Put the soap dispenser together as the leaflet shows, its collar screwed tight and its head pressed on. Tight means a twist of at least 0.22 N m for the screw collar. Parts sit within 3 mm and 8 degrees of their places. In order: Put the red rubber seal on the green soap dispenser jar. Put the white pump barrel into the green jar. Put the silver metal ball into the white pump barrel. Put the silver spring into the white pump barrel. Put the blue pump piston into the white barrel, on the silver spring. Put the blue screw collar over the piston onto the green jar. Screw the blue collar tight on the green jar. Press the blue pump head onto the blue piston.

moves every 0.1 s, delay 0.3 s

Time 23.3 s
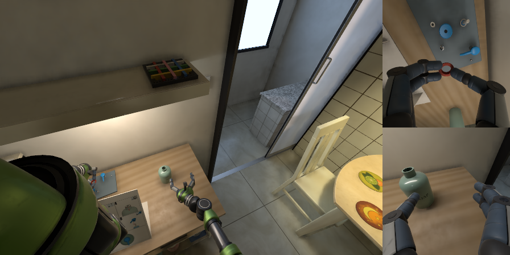C545 R490716361478531593597500523105t500438646i512561647m488561647e552658244 L368712353500600504504496600013t500516628i512485630m488485630e436657279

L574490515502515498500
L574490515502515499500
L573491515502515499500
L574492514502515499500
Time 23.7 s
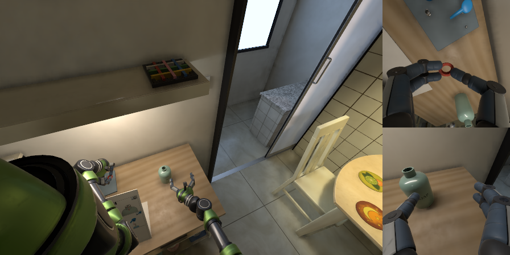C545 R490716361478531593597500523105t500438646i512561647m488561647e552658244 L394708359502600506523494597013t500516628i512485630m488485630e448660273

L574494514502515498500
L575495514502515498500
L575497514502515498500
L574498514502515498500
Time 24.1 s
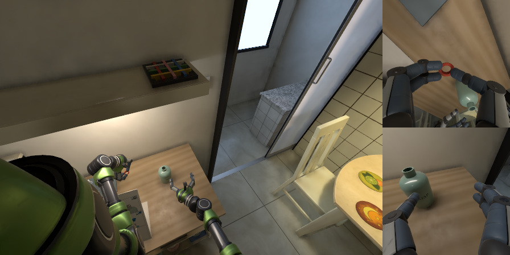C545 R490716361478531593597500523105t500438646i512561647m488561647e552658244 L414705364503600507536492593013t500516628i512485630m488485630e452661270

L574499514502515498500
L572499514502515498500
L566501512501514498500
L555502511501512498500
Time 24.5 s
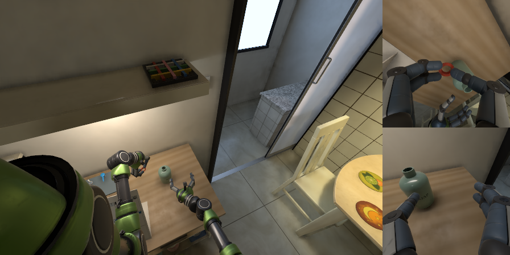C545 R490716361478531593597500523105t500438646i512561647m488561647e551658244 L440704369506599508552490585013t500516628i512485630m488485630e456661269

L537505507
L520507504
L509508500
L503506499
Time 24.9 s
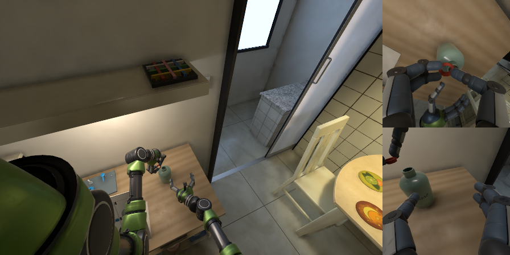C545 R490716361478531593597500523105t500438646i512561647m488561647e551658244 L460705374508599508564488576013t500516628i512485630m488485630e457661271

L501504499
hold
L500501499
hold
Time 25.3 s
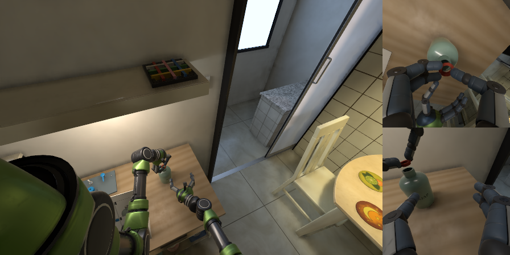C545 R490716361478531593597500524105t500438646i512561647m488561647e551658244 L463707375509599508565488575013t500516628i512485630m488485630e457661271

hold
L500499499500501500500
hold
hold
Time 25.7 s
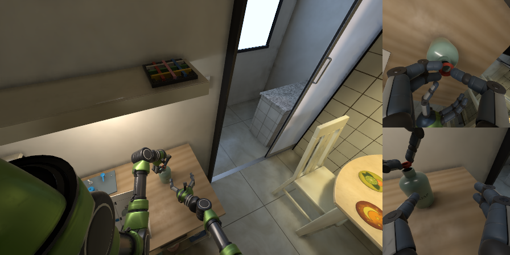C545 R490716361478531592597500524105t500438646i512561647m488561647e551658244 L463708375509599509565487575013t500516628i512485630m488485630e457661271

hold
L500500498499500502500
L500500498498500504500
L500501498497500505500
L500501498497500505500
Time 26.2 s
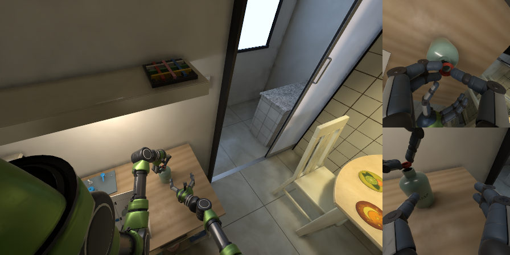C545 R490716361478531592597500524105t500438646i512561647m488561647e551658244 L463708375510599508566488574013t500516628i512485630m488485630e457661271

L500502499
L499502499498500502500
L499503499
L499503499
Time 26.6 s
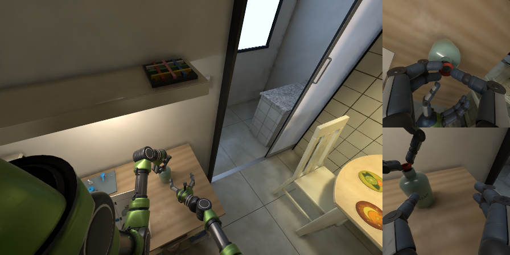C545 R490716361478531592597500524105t500438646i512561647m488561647e551658244 L462709374504600505566493575013t500516628i512485630m488485630e457661272

L500504499
L500504499
hold
L500503499500499500500
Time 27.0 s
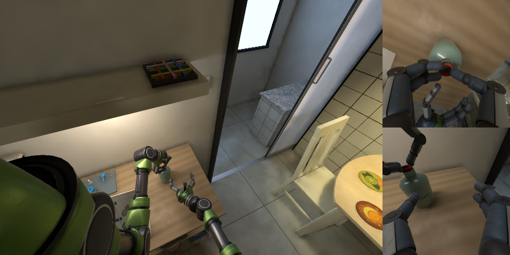C545 R490716361478531593597500524105t500438646i512561647m488561647e551658244 L462710374504600504566495575013t500516628i512485630m488485630e457660273

hold
L500502499500500500500
Lt500501500i500498501m500498501
Lt500507501i500492501m500492501
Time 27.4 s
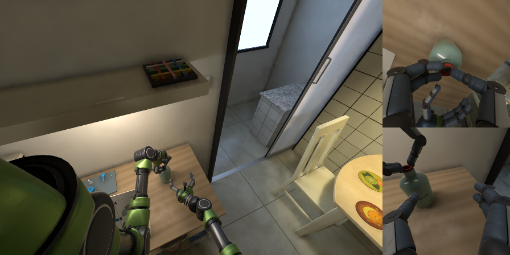C545 R490716361478531593597500524105t500438646i512561647m488561647e551658244 L462710375504600504566495575013t500516628i512486629m488485629e457660274

Lt500512501i500488501m500488501
Lt500512501i500489501m500489501
Lt500511501
Lt500506501
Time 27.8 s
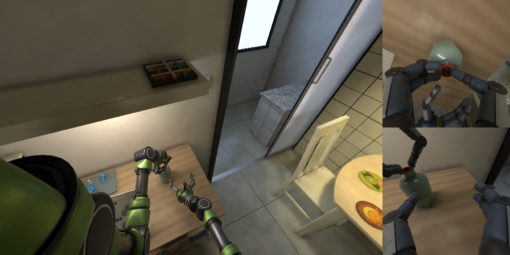C545 R490716361478531592597500524105t500438646i512561647m488561647e551658244 L462711374504600504566495575024t500520628i512479630m488479630e457660273

Lt500501500i500499500
Lt500498500
hold
hold
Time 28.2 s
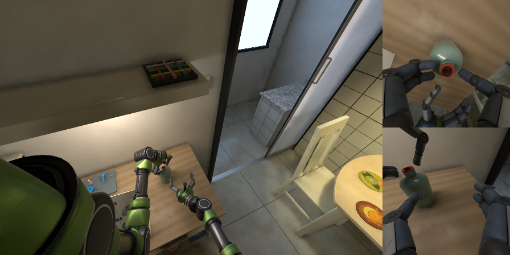C545 R490716361478531592597500524105t500438646i512561647m488561647e551658244 L462711374504600504566495575040t500530630i512473631m488473631e457660273

hold
L489493497500496500500
L476487495500491500500
L457486492500485501500t500497499i500502499m500502499
L444489490500481501500t500499500i500501500m500501500
L435492489499479501500
L431493489499478501500
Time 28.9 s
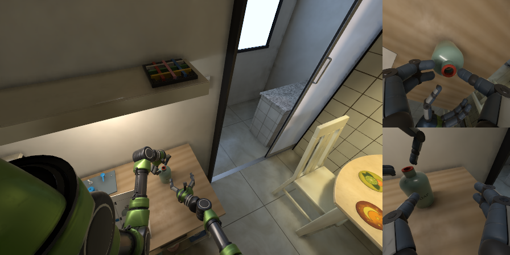C545 R490716361478531592597500524105t500438646i512561647m488561647e551658244 L459710374504600504564495577038t500528629i512473631m488473631e457661272

L429494489499477501500
L428494488499477501500
L428494489499477501500
L429495489499478501500
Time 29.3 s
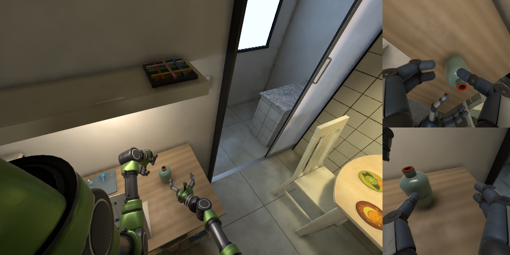C545 R490716361478531592597500524105t500438646i512561647m488561647e551658244 L438706371502600504544495590036t500527629i512474631m488474630e455661271

L429494490499478501500
L429494489499478501500
L429493490499478501500
L429494489499477501500
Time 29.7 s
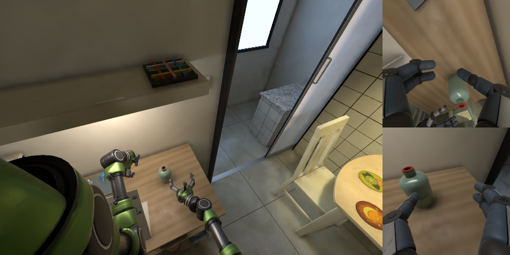C545 R490716361478531592597500524105t500438646i512561647m488561647e551658244 L418705368501600503523496597036t500527629i512474631m488474630e452660272

L429494489500477501500
L430494488500477501500
L430494488499478501500
L429494489499478501500
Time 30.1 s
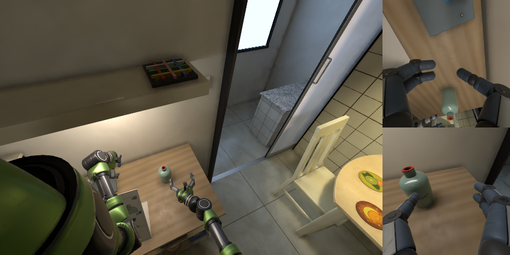C545 R490716361478531592597500524105t500438646i512561647m488561647e552658244 L393704365501600502496498600036t500527629i512474631m488474630e445659278

L428495489499478501500
L428496488499477500500
L428497489499477500500
L429497489499477500500
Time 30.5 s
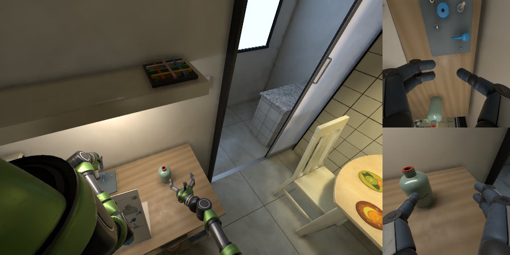C545 R490716361478531592597500524105t500438646i512561647m488561647e552658244 L374702362500600502475498597036t500527629i512474631m488474630e438657282

L430497489499477501500
L432497489500478501500
L439498490500480501500
L448499491500483501500
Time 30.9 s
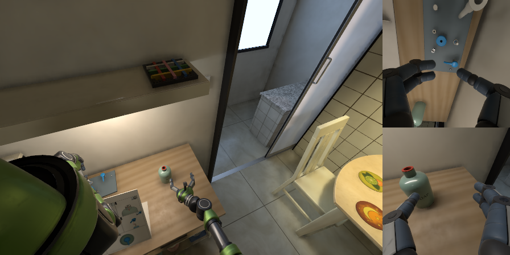C545 R490716361478531592597500524105t500438646i512561647m488561647e552658244 L351702359501600501452500588036t500527629i512474631m488474630e426651288

L466503493500488501500
L482506495
L494507497
L499505498
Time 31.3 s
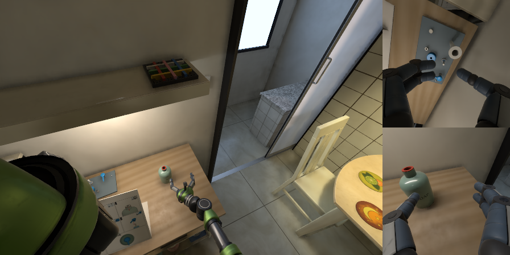C545 R490716361478531592597500524105t500438646i512561647m488561647e552658244 L330702355501600500432500574036t500527629i512474631m488474630e412642293

L500503498
L500502498500501500500
hold
hold
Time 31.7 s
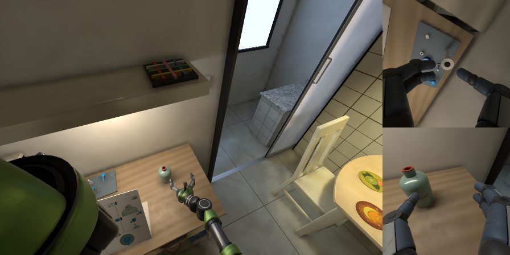C545 R490716361478531592597500524105t500438646i512561647m488561647e552658244 L327704355500600500429500571036t500527629i512474631m488474630e411642293

hold
hold
L501506499
L501512498500499500500
